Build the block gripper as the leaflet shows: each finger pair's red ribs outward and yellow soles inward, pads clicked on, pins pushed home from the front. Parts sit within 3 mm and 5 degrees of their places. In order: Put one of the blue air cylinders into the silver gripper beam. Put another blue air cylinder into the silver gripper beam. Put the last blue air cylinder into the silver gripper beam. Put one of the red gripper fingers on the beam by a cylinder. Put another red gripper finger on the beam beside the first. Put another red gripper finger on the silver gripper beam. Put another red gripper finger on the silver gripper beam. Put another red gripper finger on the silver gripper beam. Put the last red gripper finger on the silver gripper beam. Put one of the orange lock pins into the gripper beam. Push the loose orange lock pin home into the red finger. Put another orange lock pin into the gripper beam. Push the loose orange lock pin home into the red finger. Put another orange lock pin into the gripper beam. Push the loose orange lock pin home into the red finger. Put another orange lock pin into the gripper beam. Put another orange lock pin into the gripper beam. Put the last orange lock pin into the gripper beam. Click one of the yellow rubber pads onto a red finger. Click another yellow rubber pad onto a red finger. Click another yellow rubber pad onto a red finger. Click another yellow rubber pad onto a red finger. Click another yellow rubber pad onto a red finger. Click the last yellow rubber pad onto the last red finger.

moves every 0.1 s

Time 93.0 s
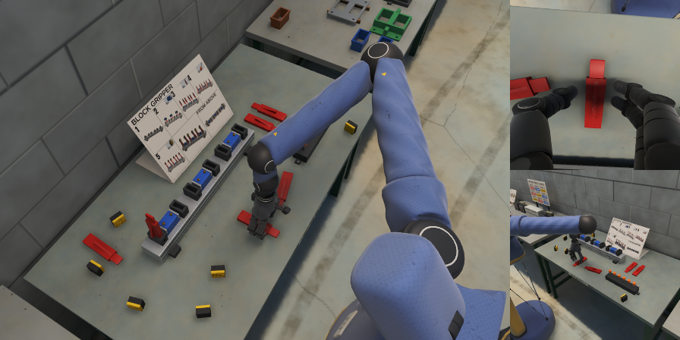C554 R509832431501600501449501414058t500459676i515540678m485539678e589700484

R500518498t500505500i500495500m500495500
R500511499t500505500i500495500m500495500
R500504499t500505500i500495500m500495500
Rt500505500i500495500m500495500
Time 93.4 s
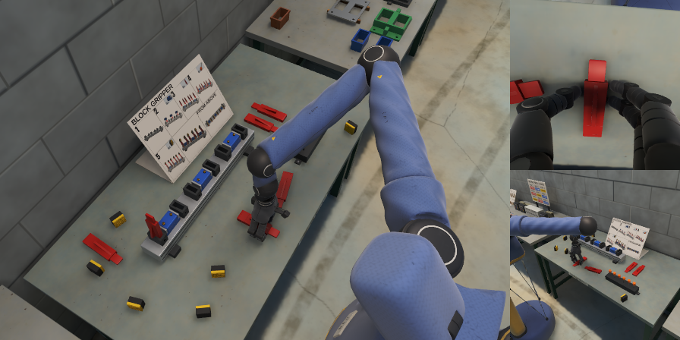C554 R508837431500600501449501414046t500465677i515534678m485534678e588703484

Rt500505500i500495500m500495500
Rt500505500i500495500m500495500
Rt500505500i500495500m500495500
Rt500505500i500501500m500495500
Rt500505499i500496499m500497499
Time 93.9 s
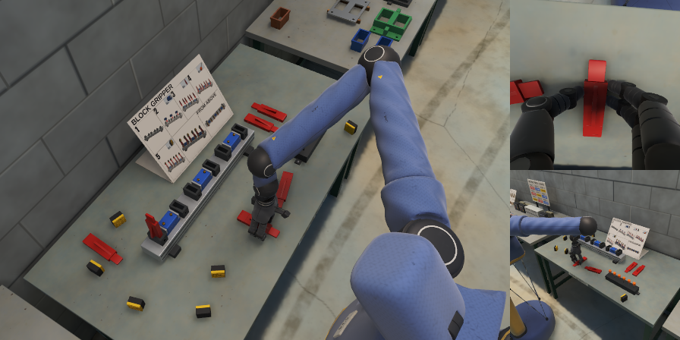C554 R509837431500600501449500414037t500471677i515530678m485530678e588703484

Rt500515495i500488497m500489497
R500498499t500525490i500479494m500480494
R500490499t500528488i500477492m500478492
R500479498t500528488i500476492m500477492
R497464499498502501500
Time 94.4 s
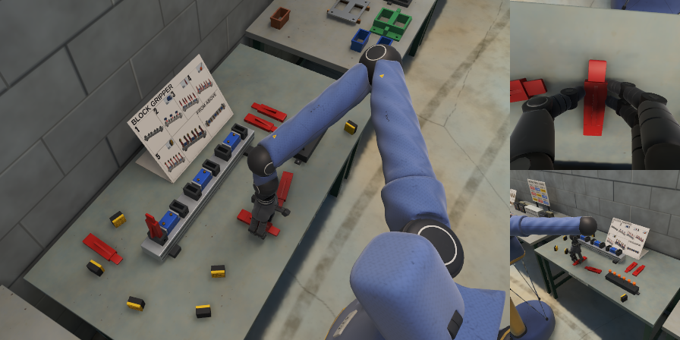C554 R508833431500600500449500414034t500472676i515529678m485529678e590701484

R493453500496505502500e524485498
R483449501490511504500e534486498
R473448503484517506500e540493497
R469449505481520507500e537499495
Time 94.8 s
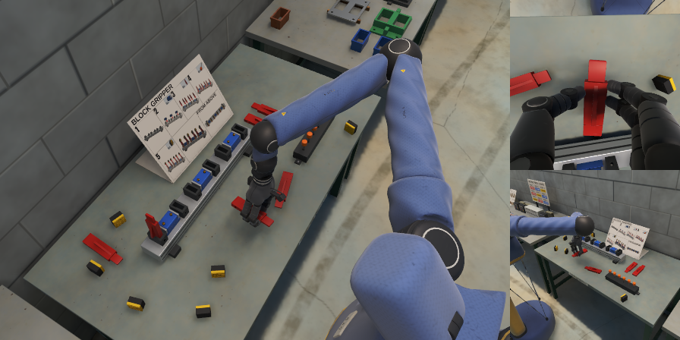C554 R501812432493599486437485424034t500472676i515528678m485528678e602696483

R467449506479521506500e534501496
R466449506477520505500e526503496
R466450505477519504500e519505497
R466457504476519502500e513507499
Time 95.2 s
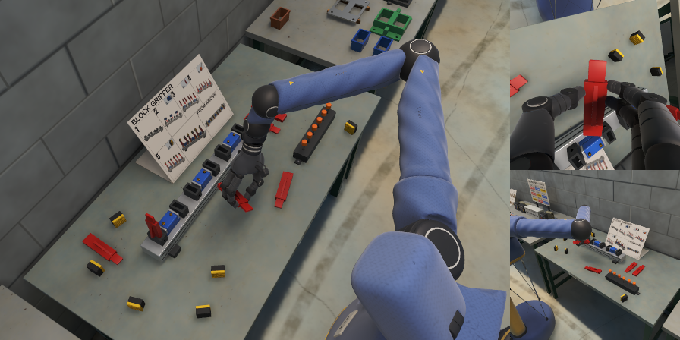C554 R486790434478589460420460455034t500472676i515528678m485528678e613696481

R467467505475518501500e507508499
R466481505474517500500e502511501
R466493505474517499500e498516502
R467499505473515498500e493518503
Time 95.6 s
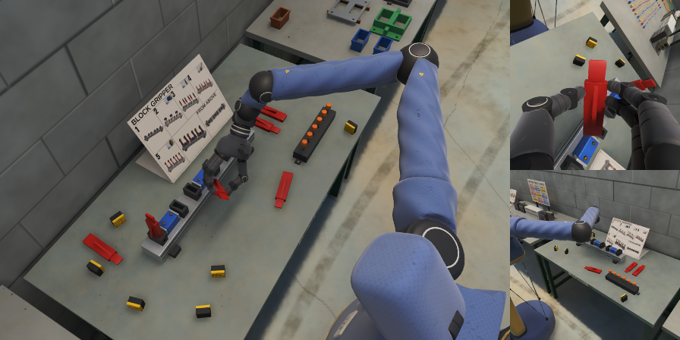C554 R471781436465569437413451495034t500472676i515528678m485528678e612700482

R467500505473514497500
R467501505473513496500
R468501504473511496500e484525502
R472500503475509496500e484524503
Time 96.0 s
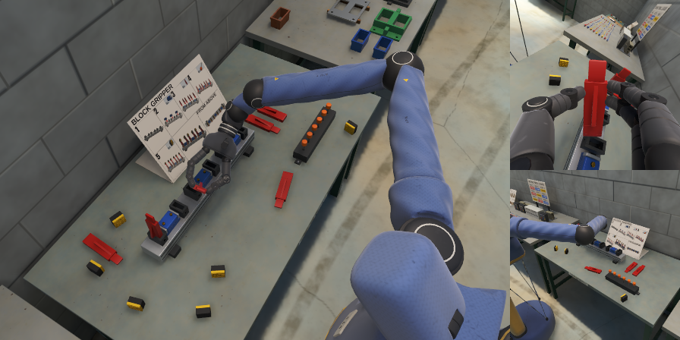C554 R456781439456542421412463529034t500472676i515528678m485528678e605708483

R475500502478507496500
R477501502479506496500
R478502502480505496500
R479502502481504496500
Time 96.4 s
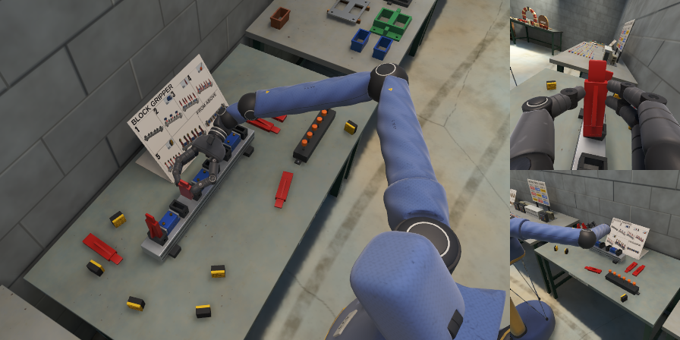C554 R446781440452519414413481545034t500472676i515528678m485528678e597720483

R480502501482503496500
R482505500484502497500
R485507500487502498500
R492505499492501499500
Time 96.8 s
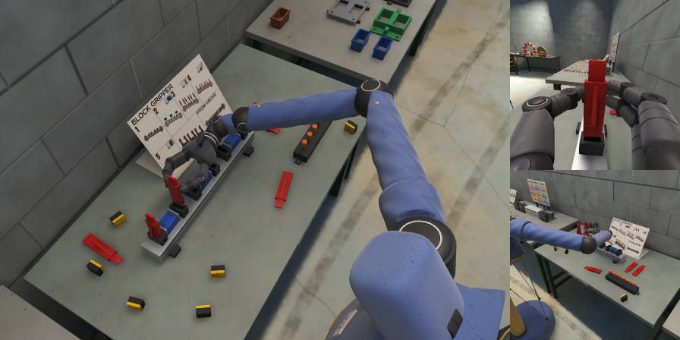C554 R437784441451502413413497549034t500472676i515528678m485528678e591735482

R498501499
hold
R501498498500501500500
hold
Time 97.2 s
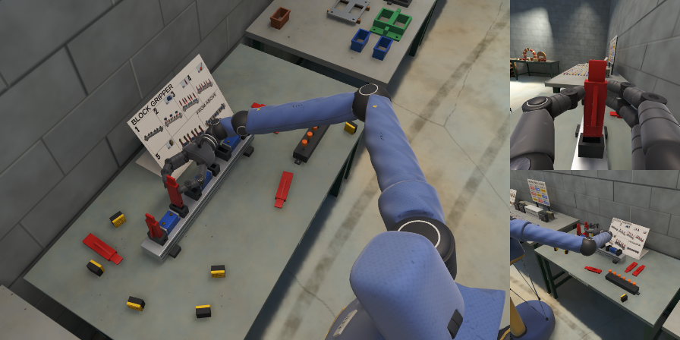C554 R437784441450500413413499550034t500472676i515528678m485528678e591737481

hold
hold
R500501498500501500500
R501504499500502500500
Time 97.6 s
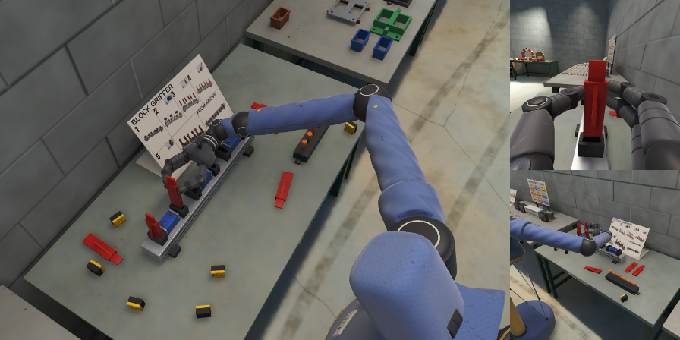C554 R437785441449500414414499551034t500472676i515528678m485528678e591738481

R501506499500502500500
R501506499500502500500
R500506498
R500505498
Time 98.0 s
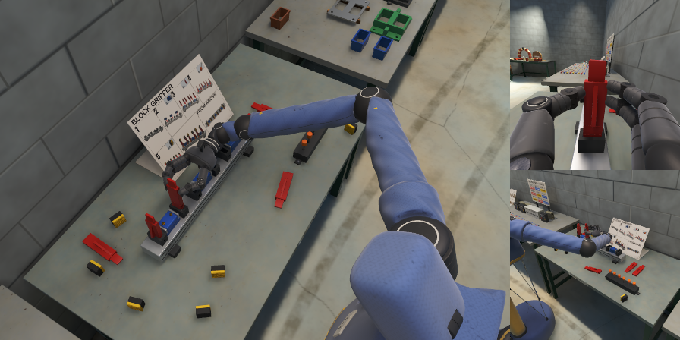C554 R437789441447499415415499553034t500472676i515528678m485528678e592739481

hold
R501499499500500500500
hold
hold
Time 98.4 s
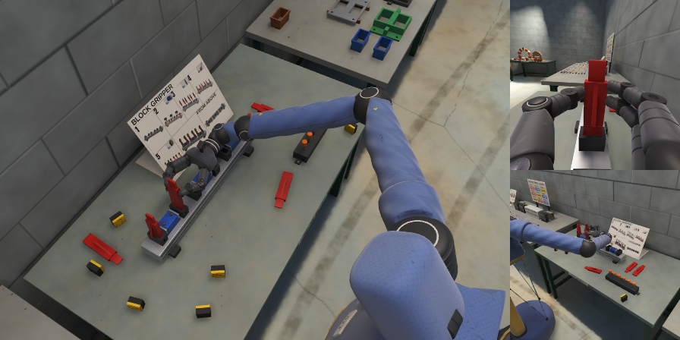C554 R437789442447499415415500553034t500472676i515528678m485528678e592740481

R500502498
R500507499e495505499
R500513499e492506499
R500516498
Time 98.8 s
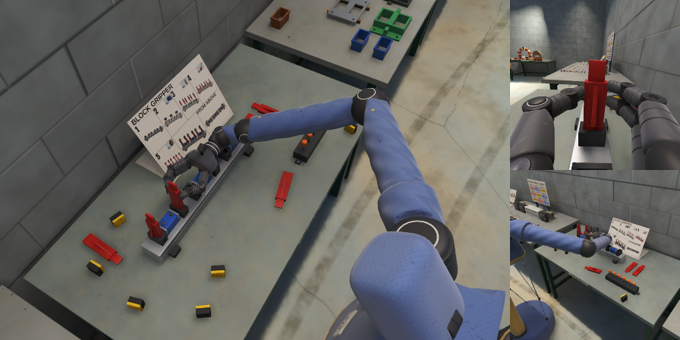C554 R437794441447499415415499553034t500472676i515528678m485528678e590741481

R500514498
R501510499
R501504499
hold
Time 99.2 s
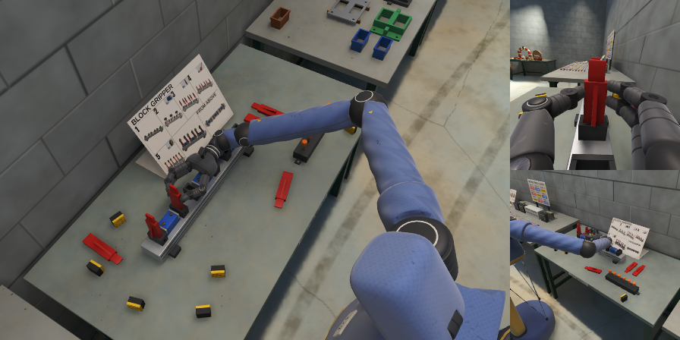C554 R437798442447499415415499553034t500472676i515528678m485528678e589743480

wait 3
R500500499t500514496i500488497m500488497
R500499499500500500500t500501500i500499500m500499500
Rt500499500i500501500m500501500
Rt500498500i500503500m500503500
